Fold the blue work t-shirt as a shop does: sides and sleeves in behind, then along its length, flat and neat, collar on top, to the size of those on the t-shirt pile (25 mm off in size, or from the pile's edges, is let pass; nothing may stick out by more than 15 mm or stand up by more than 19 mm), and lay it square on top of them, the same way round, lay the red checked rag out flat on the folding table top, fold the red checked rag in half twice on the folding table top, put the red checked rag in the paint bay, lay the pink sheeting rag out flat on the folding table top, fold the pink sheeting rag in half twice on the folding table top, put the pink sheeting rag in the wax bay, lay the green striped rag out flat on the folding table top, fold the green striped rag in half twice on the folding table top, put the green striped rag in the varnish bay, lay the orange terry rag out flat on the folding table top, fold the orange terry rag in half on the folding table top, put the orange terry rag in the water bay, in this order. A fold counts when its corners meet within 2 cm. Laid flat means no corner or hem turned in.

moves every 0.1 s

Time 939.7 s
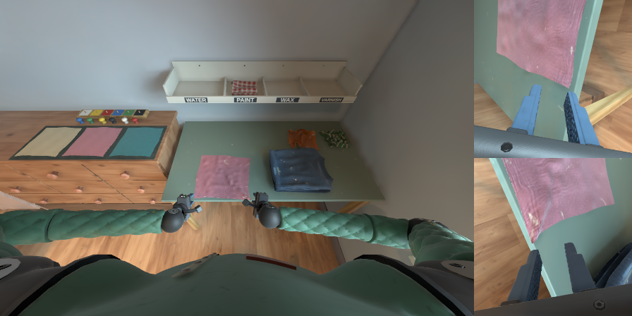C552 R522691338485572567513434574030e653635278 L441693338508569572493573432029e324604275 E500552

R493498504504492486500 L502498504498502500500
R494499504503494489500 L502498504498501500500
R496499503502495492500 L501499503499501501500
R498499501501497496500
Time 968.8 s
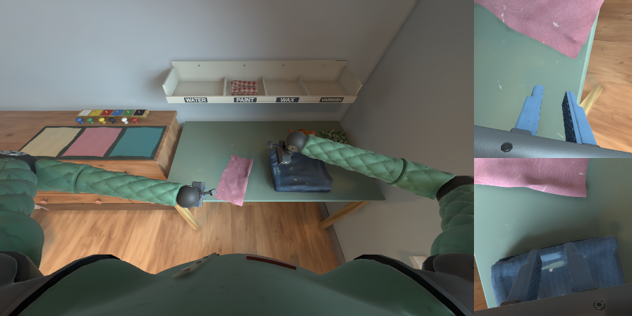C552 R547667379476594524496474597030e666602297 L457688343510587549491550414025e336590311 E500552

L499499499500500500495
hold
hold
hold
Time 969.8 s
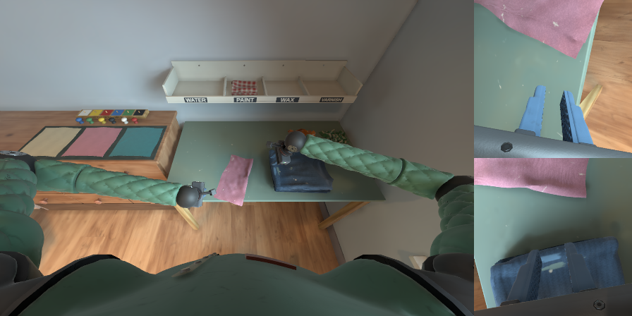C552 R547667379476594524496474597030e666602297 L457688343509587549491550414020e336590311 E500552

L505503503501500500503
L511507508502500500493
L517512513502500500500
L521515516502500500486e524513521
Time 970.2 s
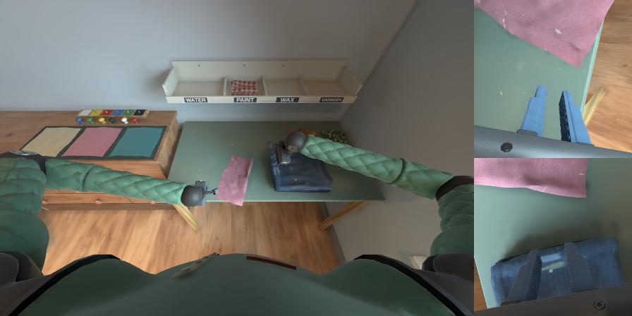C552 R547667379476594524496474597030e666602297 L461691347509586551491552415013e341593315 E500552

L522516517503500500500
L519514515503500500500
L515513512503500500500
L512512510503500500492
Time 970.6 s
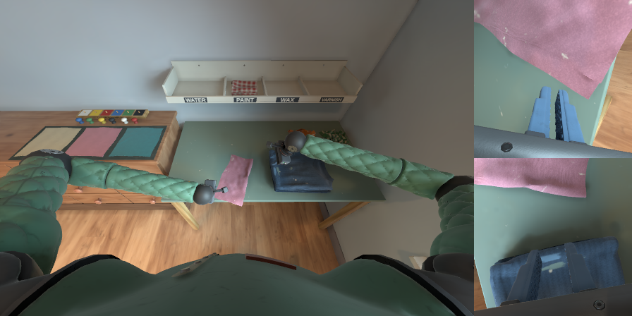C553 R547667379476594524496474597030e666602297 L469698353509583554491555417008e350600321 E500552

L509512507
L505510504502500500500
L502509502
L501509500
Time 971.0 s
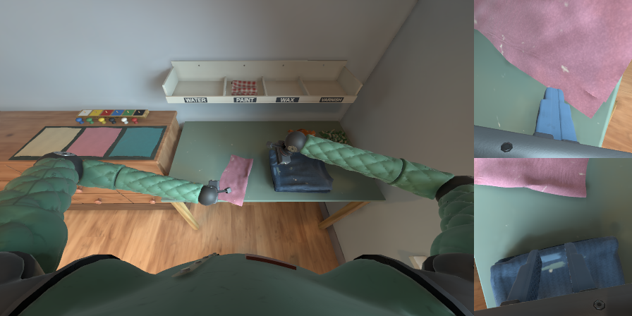C552 R547667379476594524496474597030e666602297 L472703356509582556491557418000e354604322 E500552

L500509500e505503503
L500508500e505502504
L500507500e504502503
L499506499
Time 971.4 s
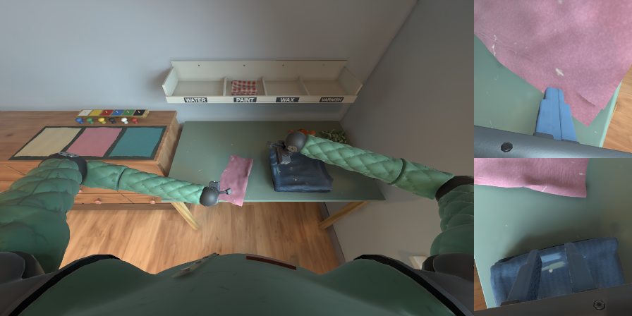C552 R547667379476594524496474597030e666602297 L472708356509582556491557418000e355605323 E500552

L499503498
L499502498
hold
hold
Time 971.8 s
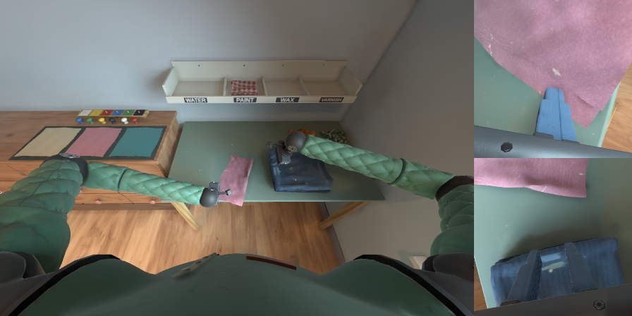C552 R547667379476594524496474597030e666602297 L472709356509582557491557419000e355606322 E500552

L500501496
L500501493
L500501491
L499500491
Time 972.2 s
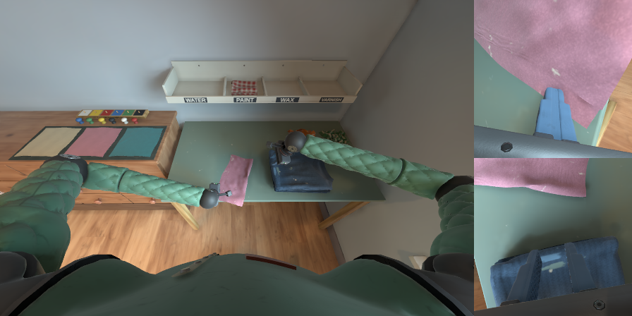C552 R547667379476594524496474597030e666602297 L472709354509582557491558419000e355607322 E500552

L499501491
L499501491
L499501490
L500501490
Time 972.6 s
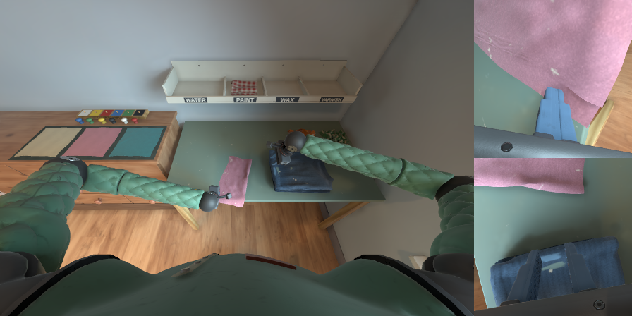C552 R547667379476594524496474597030e666602297 L472709351509582557491558419000e355608321 E500552

L500501490
L499501491
L498501491e500500501
L498501492e501499502
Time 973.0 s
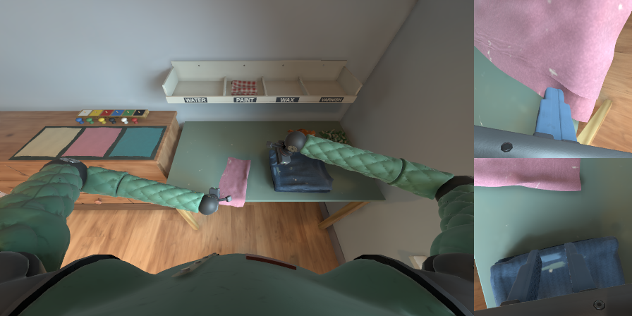C552 R547667379476594524496474597030e666602297 L473709348509582557491558419000e354609320 E500552

L499501495
L499501497
hold
hold
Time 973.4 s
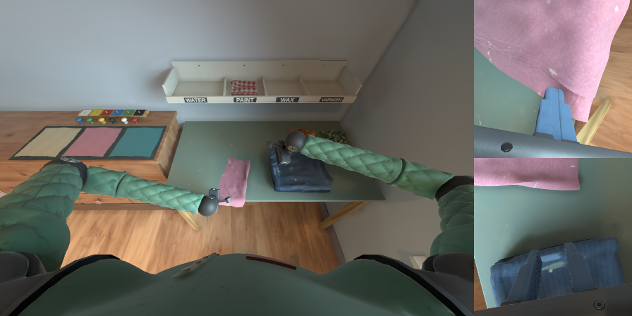C552 R547667379476594524496474597030e666602297 L472709347509582557491558419000e354609320 E500552

L499497498501500499500
L499493499503500499500
L499489498505500500500
L499487496508500500514
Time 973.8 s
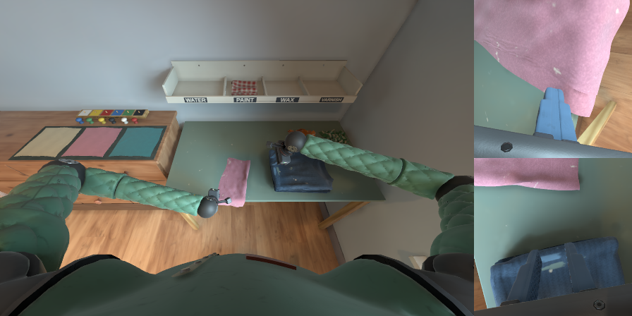C552 R547667379476594524496474597030e666602297 L472705346509578561491562422000e354609318 E500552

L498489490511500500509
L497490483514500500515
L496490476516500500500e500515488
L496491472517500500510e501516487
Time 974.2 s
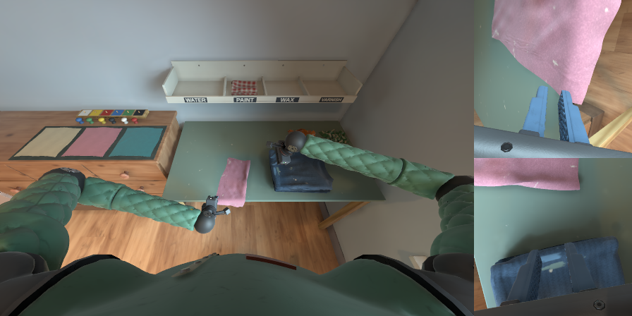C552 R547667379476594524496474597030e666602297 L471701338510564577491577437023e352614313 E500552

L496494475516500500500e502517487
L495500479516500500507e504518487
L495510482517500500500e508521488
L496517486516500500504
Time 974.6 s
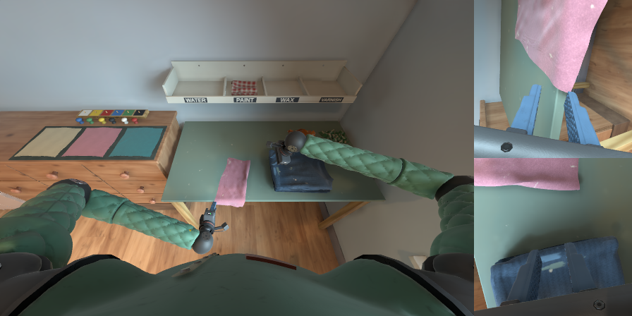C552 R547667379476594524496474597030e666602297 L469704330510543590491590457034e354623307 E500552

L497520491514500500500
L499517496512500500500
L499512499509500500500
L499505501505500500500
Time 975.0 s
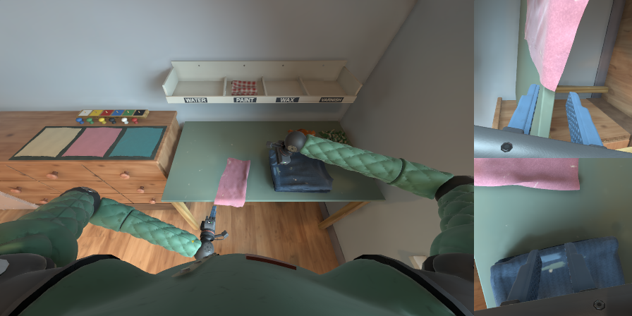C552 R547667379476594524496474597030e666602297 L469710329510529595491596472034e359630304 E500552

hold
L499500500
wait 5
L499499499
hold
hold
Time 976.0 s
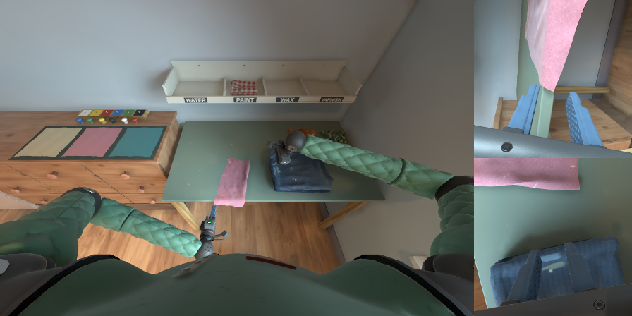C552 R547667379476594524496474597030e666602297 L469711329510528595491596473034e359631304 E500552

L500500506500500500505e502497507
L500501513500500500504e503496509
L501502515e503496508
L501502514e503497507
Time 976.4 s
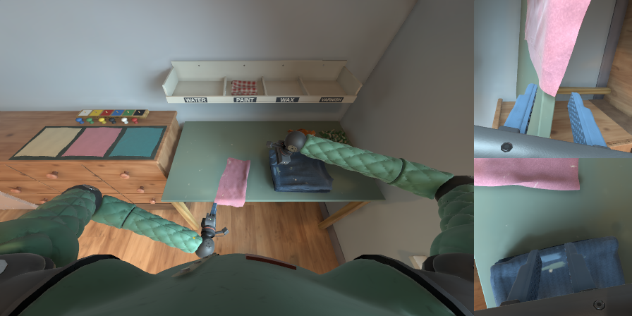C552 R547667379476594524496474597030e666602297 L469712334510528595491596473039e360630306 E500552

L500501514e503497507
L500501514501500500493
L500499508
L500497502500500500491
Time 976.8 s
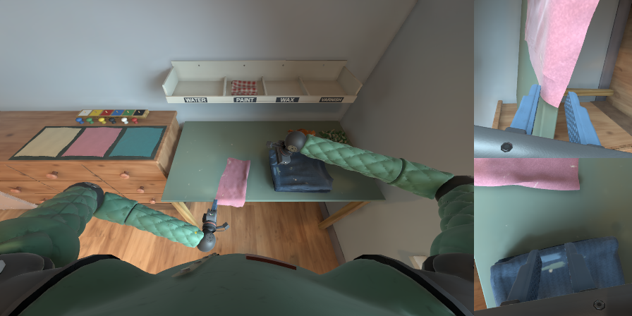C552 R547667379476594524496474597030e666602297 L470712339510527596491596473031e361629308 E500552

L500496499
L499496499500500500492
L499496499
L499495500500500500495
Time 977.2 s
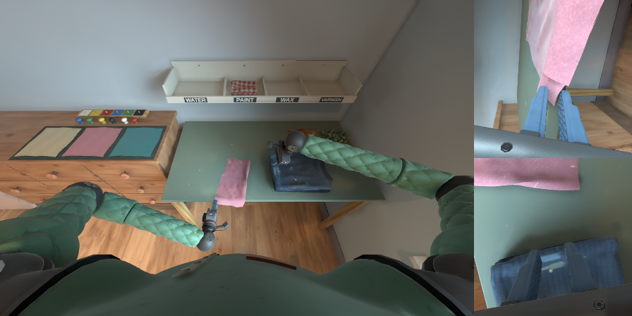C552 R547667379476594524496474597030e666602297 L470711339510528596490596473014e360628308 E500552

L499495501
L499495501500500500492
L499496500
L499496500
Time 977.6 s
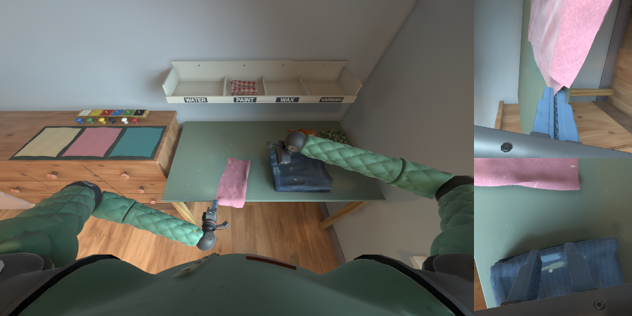C552 R547667379476594524496474597030e666602297 L470709340510528595490596473002e360628308 E500552

L500497500
hold
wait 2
L499498499
hold
